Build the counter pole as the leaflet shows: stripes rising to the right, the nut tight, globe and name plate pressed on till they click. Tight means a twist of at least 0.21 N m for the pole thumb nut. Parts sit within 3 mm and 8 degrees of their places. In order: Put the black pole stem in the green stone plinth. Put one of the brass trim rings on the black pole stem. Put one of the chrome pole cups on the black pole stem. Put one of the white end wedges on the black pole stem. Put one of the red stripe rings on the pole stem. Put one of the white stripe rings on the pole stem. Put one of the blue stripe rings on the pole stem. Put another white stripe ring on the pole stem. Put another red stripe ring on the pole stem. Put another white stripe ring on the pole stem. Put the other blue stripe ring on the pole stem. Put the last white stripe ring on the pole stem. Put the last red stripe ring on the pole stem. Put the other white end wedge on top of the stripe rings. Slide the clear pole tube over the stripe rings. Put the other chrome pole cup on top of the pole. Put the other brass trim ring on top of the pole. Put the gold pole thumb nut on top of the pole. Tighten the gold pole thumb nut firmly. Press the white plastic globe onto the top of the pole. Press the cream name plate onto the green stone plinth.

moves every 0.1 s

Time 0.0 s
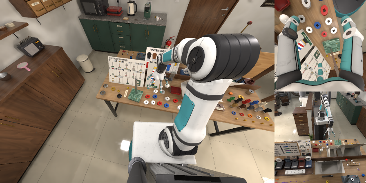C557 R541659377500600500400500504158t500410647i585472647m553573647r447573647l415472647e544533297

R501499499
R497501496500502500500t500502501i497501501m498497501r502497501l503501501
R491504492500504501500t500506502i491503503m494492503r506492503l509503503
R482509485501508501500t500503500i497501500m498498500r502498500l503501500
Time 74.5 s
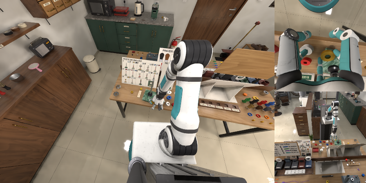C557 R546711350501600499446501584087t500449646i548484646m531541647r469541646l453485646e546550323

Rt500500501i501500500m499500500r501500500l499499500
Rr501503501
Rt500497501m499505501
Rt500499500r502503501
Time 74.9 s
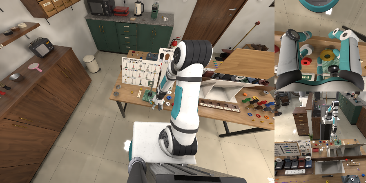C557 R546711350501600499446501584086t500449647i548485646m531541647r469541647l453484646e546550323

hold
Rm498501500r503502500
R500498500r503501500
R500496500m497501500
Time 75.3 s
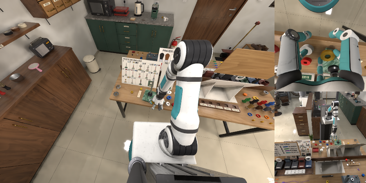C557 R546711350501600499446501584088t500449647i549484646m531542647r469543647l452484646e546550322

R500494499r503500499
R500492499m497500499r503499499
R499491501m497499499r503498499
R498491504
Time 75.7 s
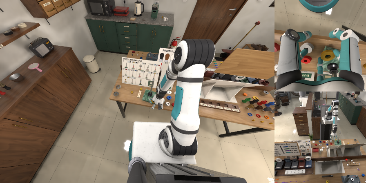C557 R546708350501600499446501584088t500449647i549484646m531543647r469543647l452484646e545548320

R497492505m496498500
R498494505r504498500
R499497502m496498500
hold
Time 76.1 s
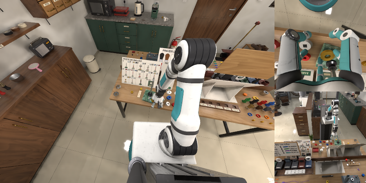C557 R545706352501600499446501584087t500449647i549484646m531542647r469542647l452484646e545547319

R500499499m496498499
Rr504498499
hold
hold
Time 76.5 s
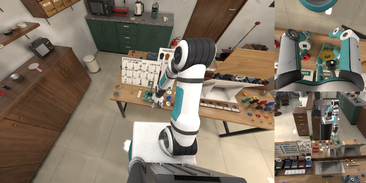C557 R544706352501600499446501584086t500449647i549484646m530541646r469541647l452484646e545547319

Rr505499499
hold
R501493500500499501500
R501485501500498501500m495499500r505499500
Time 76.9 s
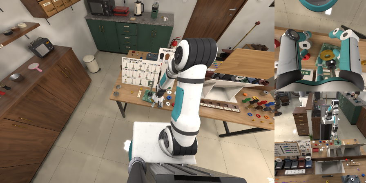C557 R544704352500600499446501584086t500449647i549484646m531541646r470541646l452484646e545547318

R501471502501496500500
R501457503501494500500
R500448504500492500500
R500444505500492500500
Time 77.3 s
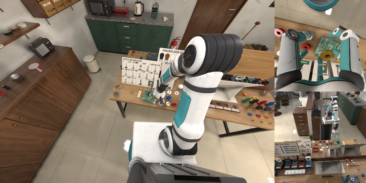C557 R544686354500600500438501578086t500449647i549484646m531541647r470541647l452484646e545537304

R500442505500492500500m495500499r505500499
R501442505499491500500
R500442505499491500500
R500443505500492500500
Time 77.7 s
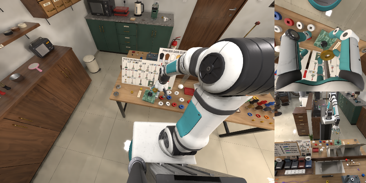C557 R544661357501600500428501570086t500449647i549484646m530541646r470541646l452484646e545529285

R500444505500492500500m494500500r506499500
R500445506500491500500
R499453514500491500500
R498464524499492501500
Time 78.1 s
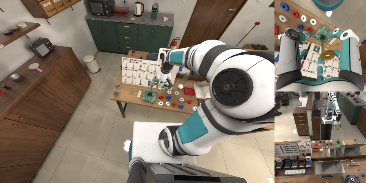C557 R543640362501600500420501560087t500449647i549484646m530542647r470542647l452484646e545527273

R498480532499493501500
R499494535500494500500m494498499
R499504527500495500500
R500507515
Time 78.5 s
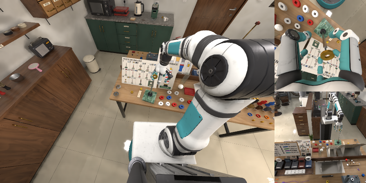C557 R542638374501600499415501553087t500449647i549484646m530542647r470542647l452484646e545529282

R501506505
R502503500r506498499
R501502499
Rr507498499
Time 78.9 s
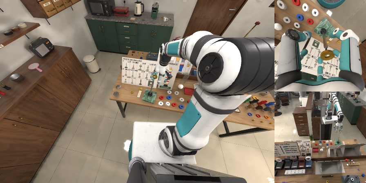C557 R542640375501600499415501553086t500449647i549484646m530542647r470541647l452484646e545530285

R501499499
Rm494498499
hold
hold
R501501499502500502500
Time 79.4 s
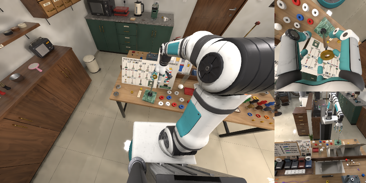C557 R542640375501600499416501553086t500449647i549484646m530541647r470541647l452484646e545530285

R502504499504500504500
R503509498505500507500r507498498
R503514497506500508500
R502519498505500506500m493499499
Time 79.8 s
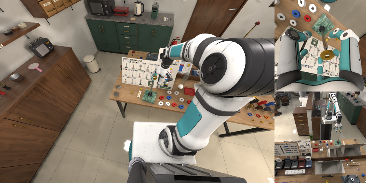C557 R543644375492600506416490553086t500449647i549484646m531541646r470541646l452484646e546529284

R501522499503500504500
R501525500501500503500
R501527500501500503500r506499500
R501529499502500503500
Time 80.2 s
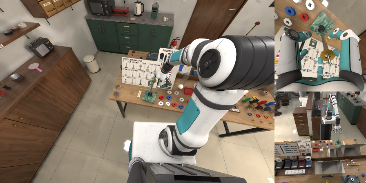C557 R543655375487599508416485553086t500449647i549484646m531541646r470541646l452484646e547531289

R502532498503500503500
R502536498502500503500r506499500
R501538498
R501540498501500501500
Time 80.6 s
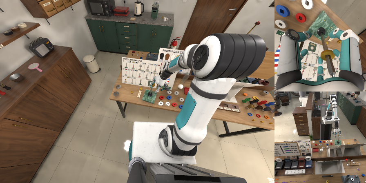C557 R543670375484598510417481552087t500449647i549484646m530541646r470542647l452484646e548535299

R501540498m492499499
R501540499
R500540499
R501540499
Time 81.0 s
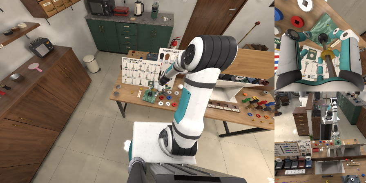C557 R543688375483598511417480552087t500449647i549484646m530541646r470542647l452484646e549542312

R501539499m492499500
R501533499r507498499
R501526499m492498500
R501517498
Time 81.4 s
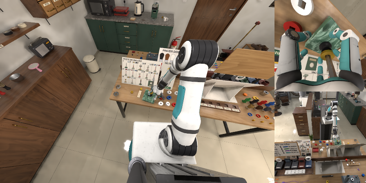C557 R543703375483598511417480552087t500449647i549484646m530542647r470542647l452484646e550551323

R501509498t500498500i502499500m493499499r506499499l498500500
R503504497t500495500i505498500m496503499r503503499l495499500
R506501496t500492500i508497500m499507499r501507499l491498500
R508501495t500490499i510497500m502510499r498510499l489497500
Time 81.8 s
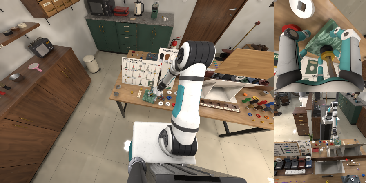C557 R544706374483598511417480552094t500444647i553483646m530546647r469545646l448483646e551552325

R507500495t500491500i509497500m504510499r496510500l491497500
R506500495m505508499r495508500
R505499496t500500501i501500500m503501500r496500500l500499500
Rt500499500i502499500m505500500r496499500l498499500
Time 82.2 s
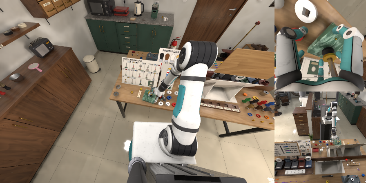C557 R546707373483598511417480552113t500436647i561480646m535555646r465555646l440480646e552552324

Rt500495499i505498500m505501500r495501500l495498500
Rt500493499i506498500m505503500r495504500l493498500
Rt500495500
hold
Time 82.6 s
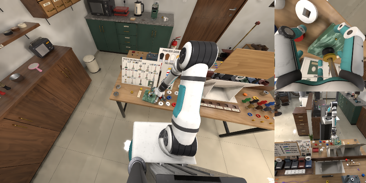C557 R546707372483598511417480552123t500430646i566478647m540556646r459556646l434478646e552552324

Rl499500500
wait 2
Rm501500501
Rt500499500i501500500m501501501l499500500
Rt500496500i504499500m503503500r498503500l496499500
Rt500495500i505499500
Rr498503500
hold
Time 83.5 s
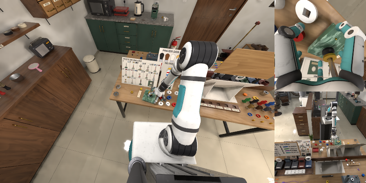C557 R546707373483598511417480552132t500425647i571477647m544560646r457560646l430477647e552552324

hold
Rm500501500
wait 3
R505495496
R511490493
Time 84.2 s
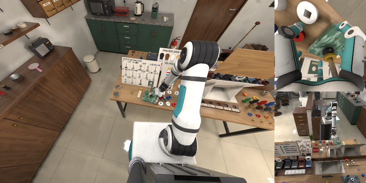C557 R547705372483598511417480552133t500425647i571477647m543560646r457560646l430477647e553552323

R517484488
R519480482
R512481474500498499500
R500486467499497498500
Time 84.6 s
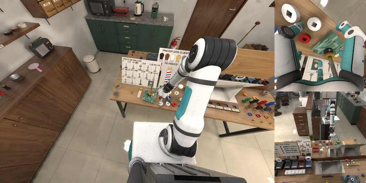C557 R553698363484598511416480551133t500425647i571477647m543560646r457560646l430477647e555545315

R485493461499495498500
R474498458499494498500t500501500i499500500
R468501461498494498500
R465501467498494498500
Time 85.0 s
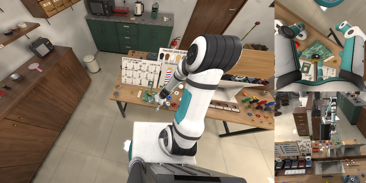C557 R542697347486599508412484544132t500426647i570477647m543560646r457560646l430477647e550540309

R459502480499493498500
R452502492499493498500m500499500
R448502502499493499500
R447502507499493499500
